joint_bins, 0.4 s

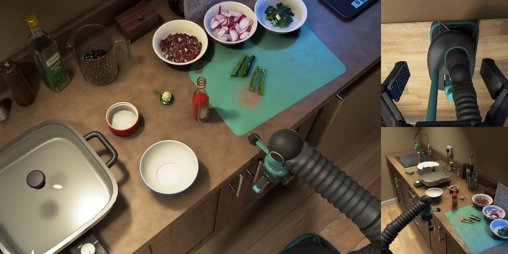R joints -14 -13 87 0 106 14, 358 75 852, 0 0 -100, 0 -100 0, 96. Torso joints 69. Camera 102 584 2181, 35 -30 -89, -64 -77 0

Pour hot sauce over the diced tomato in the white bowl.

128 129 123 128 131 128 255 157
